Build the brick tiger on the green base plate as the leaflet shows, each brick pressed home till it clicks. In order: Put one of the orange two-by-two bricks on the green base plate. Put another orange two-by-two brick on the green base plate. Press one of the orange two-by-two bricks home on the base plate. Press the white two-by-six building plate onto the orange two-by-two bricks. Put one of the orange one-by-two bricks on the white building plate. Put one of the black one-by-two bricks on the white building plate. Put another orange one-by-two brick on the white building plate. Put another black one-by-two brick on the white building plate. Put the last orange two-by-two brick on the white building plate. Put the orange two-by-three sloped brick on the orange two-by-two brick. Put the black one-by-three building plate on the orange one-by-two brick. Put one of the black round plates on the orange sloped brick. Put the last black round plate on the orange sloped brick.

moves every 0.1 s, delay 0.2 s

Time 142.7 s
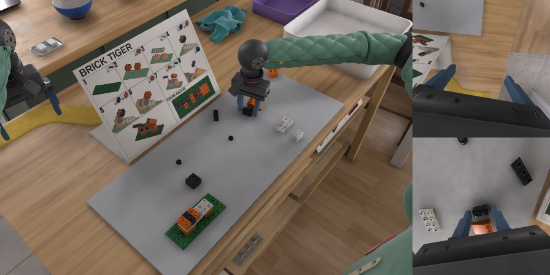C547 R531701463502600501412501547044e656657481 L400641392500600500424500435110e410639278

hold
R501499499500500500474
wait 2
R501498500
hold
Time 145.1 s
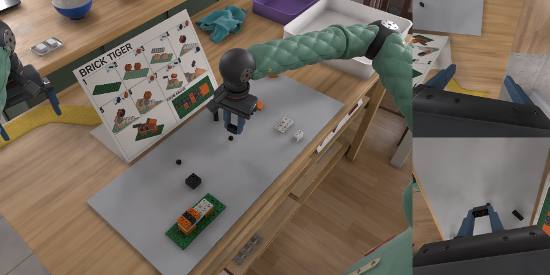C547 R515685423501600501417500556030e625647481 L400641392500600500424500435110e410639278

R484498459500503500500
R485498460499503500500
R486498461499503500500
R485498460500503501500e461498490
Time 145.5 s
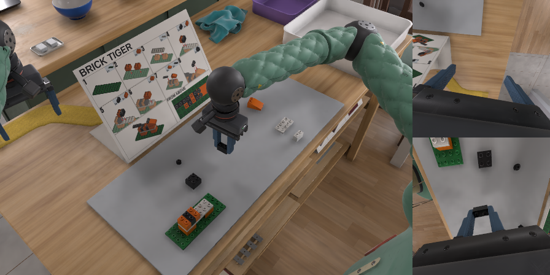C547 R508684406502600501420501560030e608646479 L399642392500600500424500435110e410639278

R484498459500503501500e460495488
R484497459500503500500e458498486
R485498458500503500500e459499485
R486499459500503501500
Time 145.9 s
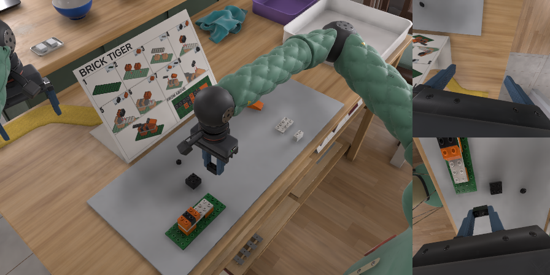C547 R501684388502600501423501564030e590644473 L400641392500600500424500435110e410639278

R487501461499503501500
R489507469499502500500
R492514478500501500500
R496515488
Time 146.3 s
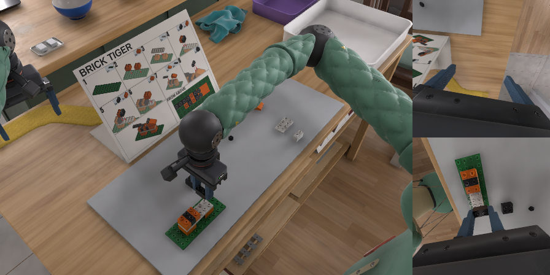C547 R494686371502600501426501567030e575643466 L400641392500600500424500435110e410639278

R499512497
R501506500
hold
hold
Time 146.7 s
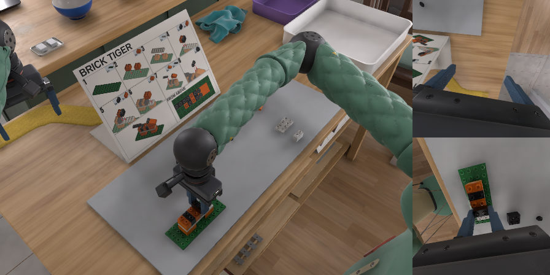C547 R493691368502600501426501567030e571646465 L400641392500600500424500435110e410639278

hold
hold
hold
R502499500
hold
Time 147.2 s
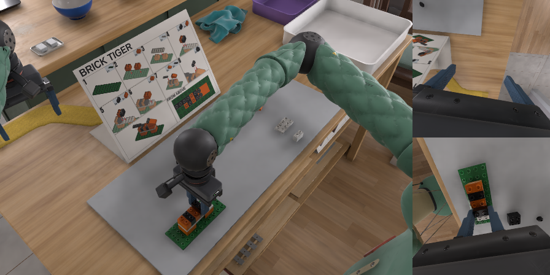C547 R493691368502600501426501567030e571646464 L400641392500600500424500435110e410639278

hold
hold
R501499499
R500500498
R500500498
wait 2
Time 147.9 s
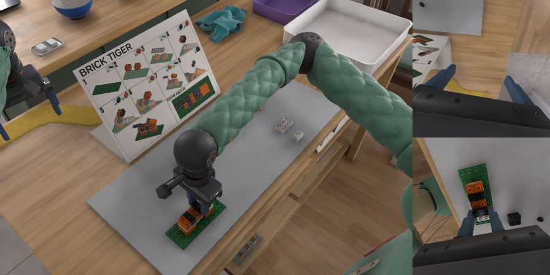C547 R493692368502600501426501567030e571646464 L400641392500600500424500435110e410639278

R502500499
R502500498
hold
hold
R501499500
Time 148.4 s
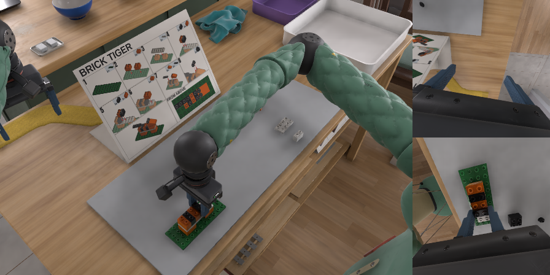C547 R493692367502600501426501567030e571646464 L400641392500600500424500435110e410639278

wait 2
R501501500
R501504500
R501506500
R501506500
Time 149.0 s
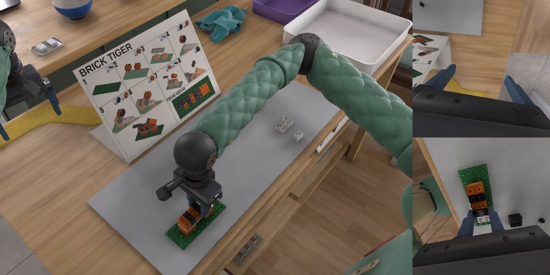C547 R493693367502600501426501567030e571647464 L400641392500600500424500435110e410639278

R501505500
R501506500
R501507500
hold
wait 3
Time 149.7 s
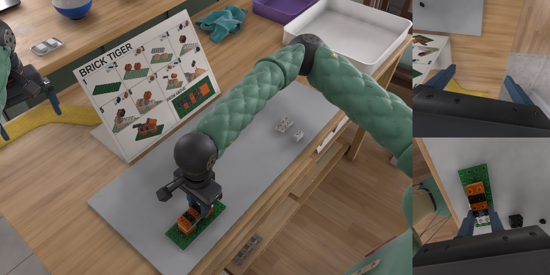C547 R493694367502600501426501567030e571647464 L400642392500600500424500435110e410640278

hold
hold
R501505500
R501503500
R501502500
R501500500
R501499500
R502497500
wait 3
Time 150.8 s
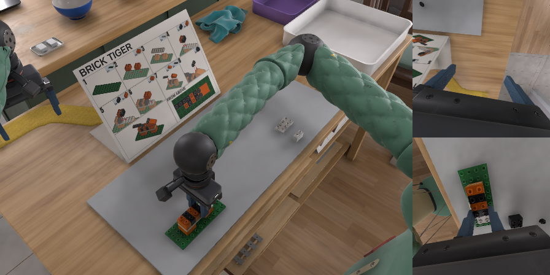C547 R493693367502600501426501567030e571647464 L399642392500600500424500435110e410639278

hold
R501500499
hold
R501500500
hold
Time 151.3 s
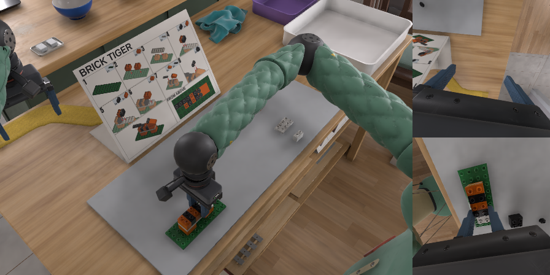C547 R493694367502600501426501567030e571647464 L400641392500600500424500435110e410639278

hold
hold
R501499500500500500515
R501499500500500500514
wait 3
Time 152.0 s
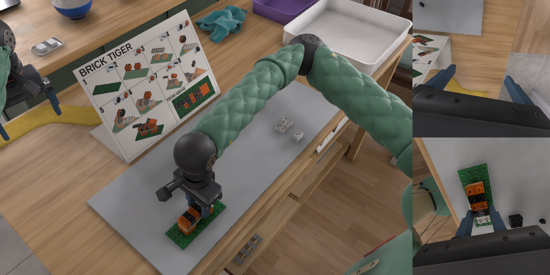C547 R493694367502600501426501567044e571647464 L400641392500600500424500435110e410639278

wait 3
R501491500
R502484502
R506479510500499500500
R510480520500497500500
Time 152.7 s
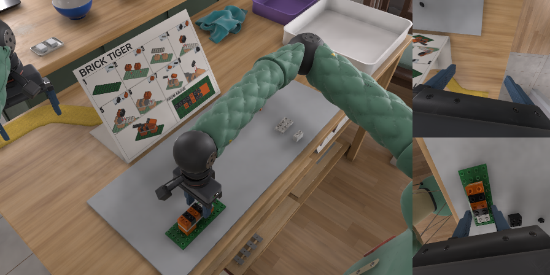C547 R493690368502600501426501567044e571645464 L400641392500600500424500435110e410639278

R515488530500495501500
R518496538500494500500
R520500541500493500500
R520500541500493500500
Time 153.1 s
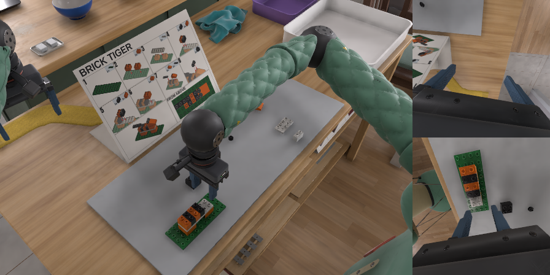C547 R498685380501600501422500562044e584644470 L400641392500600500424500435110e410639278

R520500540500494500500e541505514
R519499539500494500500e538505511
R519500540500493500500e539507510
R519501541500493500500e538508508
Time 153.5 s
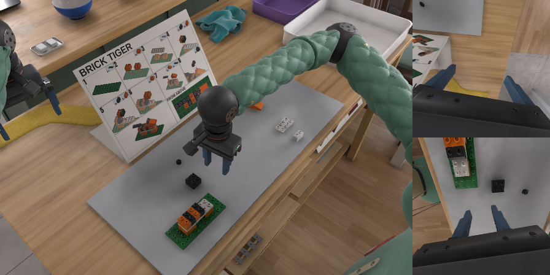C547 R505686396501600501416501555044e598646476 L400641392500600500424500435110e410639278

R519499541501494500500
R520498541501494500500
R520499539500493500500
R520500540500493500500
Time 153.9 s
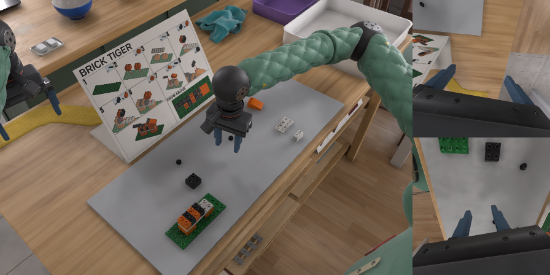C547 R514686417501600501411500545044e621648481 L400641392500600500424500435110e410639278

R519500540500494500500
R519499540500494500500
R519498539501493500500
R519498540501493500500e529502499
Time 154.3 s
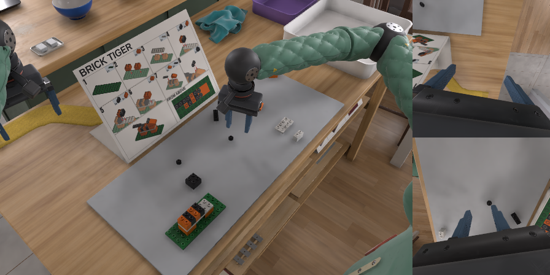C547 R522686435501600501406501535044e637651482 L400641392500600500424500435110e410639278

R519499540500494500500e526502498
R519500541500494500503e526505498
R519501540500493500500e522505497
R519500541501493500500e520503497
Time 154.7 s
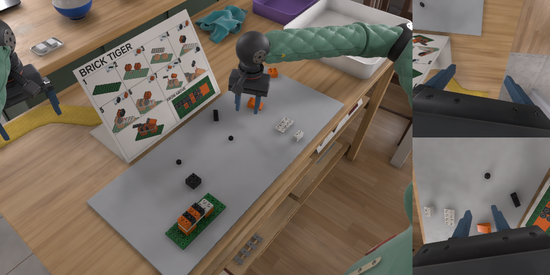C547 R530687453501600501403501525044e651651481 L400641392500600500424500435110e410639277

R519499540501494500500e519504497
R519498541500494500500e518504497
R520500540500493500500e516504497
R520499540501493500500e514503497
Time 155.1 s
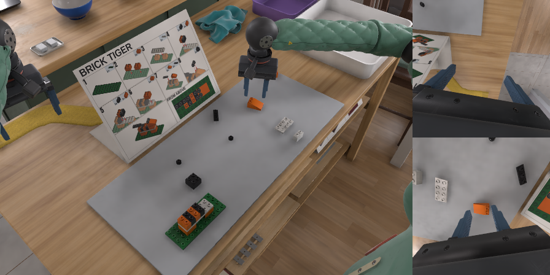C547 R538687472501600501401501515047e662652480 L400641392500600500424500435110e410639278

R520499539501494500500e512503497
R519500539500494500500e511502497
R519499540500494500500
R519498540501493500500
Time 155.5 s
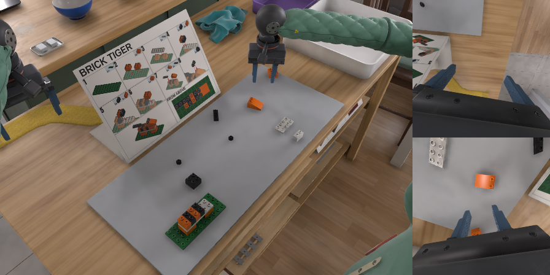C547 R546688490501600501400501505047e671652478 L400641392500600500424500435110e410639278

R520499540501493500500
R518500538501494500500
R514508529500495500500
R510516519500497500500
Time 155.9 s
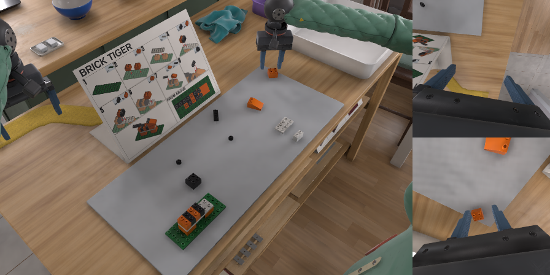C547 R554688508501600501400501495047e676653476 L400641393500600500424500435110e410639278

R505517510501499500500
R501513502
R500506498
hold
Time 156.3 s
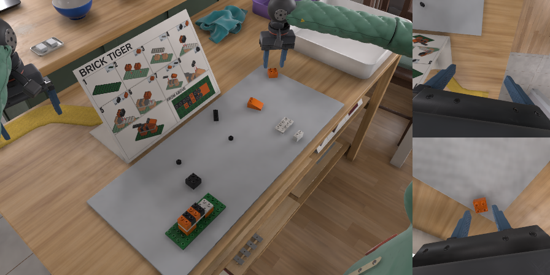C547 R557694514500600501400501492047e677655476 L400641393500600500424500435110e410639278

hold
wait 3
R499498498
R498498498
hold
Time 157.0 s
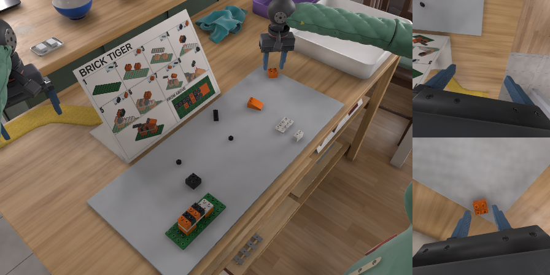C547 R557696513500600502400501492047e677656476 L400641393500600500424500435110e410639278

hold
hold
R501500499
R502503498
R503506498
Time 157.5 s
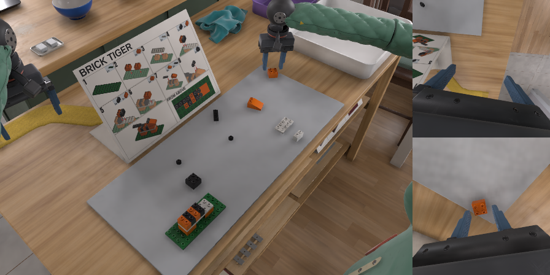C547 R556696513500600502400501492047e677656476 L400641393500600500424500435110e410639278

R503508499500501500500
R501508499e494501502
R500508499
R500505499
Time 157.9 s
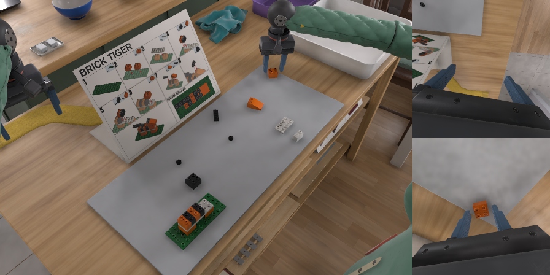C547 R557699513501600502400501493047e678656476 L400641393500600500424500435110e410639278

R501503499
hold
hold
hold
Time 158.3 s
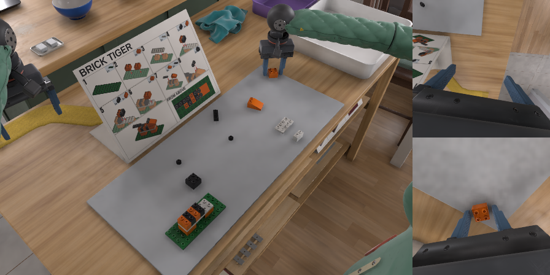C547 R557702513500600502400501493047e679657476 L400641393500600500424500435110e410640278

R500499499500500500471
hold
R500498499
hold
hold
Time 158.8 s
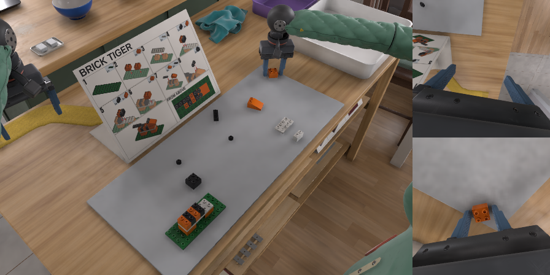C547 R557702513500600501400501493031e679657476 L400641393500600500424500435110e410640278

hold
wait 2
R500490499
R500480498
R499469496
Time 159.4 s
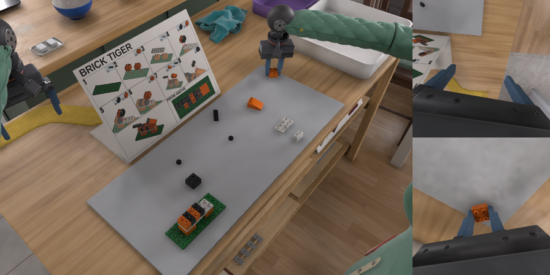C547 R557701513500600501400501493031e678657476 L400641393500600500424500435110e410640278

R497464492500501500500
R490473477500503500500
R483488462500506499500
R480495456500507500500
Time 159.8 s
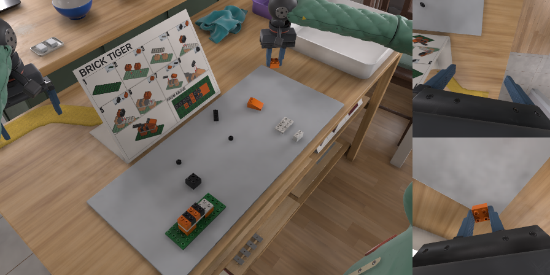C547 R555689508500600502400500495031e677653476 L400641393500600500424500435110e410640278

R480497455500507500500e482500505
R481497456500507500500e481498505
R481496456499507500500e479500506
R482497457499507500500e478501505
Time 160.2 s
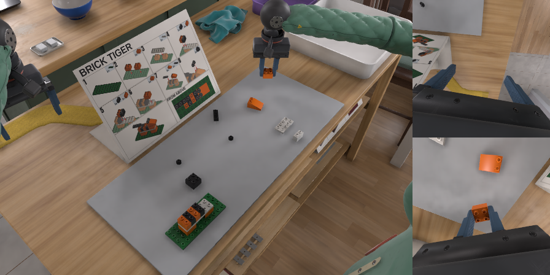C547 R547687489501600502400501506031e671652478 L400641393500600500424500435110e410639278

R482497457500507500500
R482496456500507500500
R482496456499507501500
R481496457499507501500
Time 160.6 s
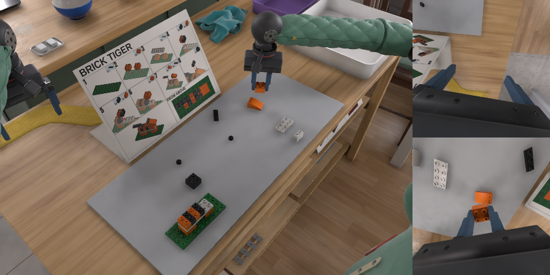C547 R539686470501600502401501517031e663652480 L400641393500600500424500435110e410639278

R481495458500507500500
R481495457500507500500e466496504
R482496457500507500500
R482497456500507500500
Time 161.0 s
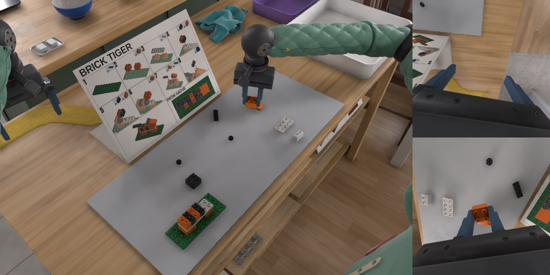C547 R530685451501600502404501528031e650650481 L400641392500600500424500435110e410639278

R482498457499507500500
R482498457499507500500
R483499457500507501500
R483499456500507501500e461497498
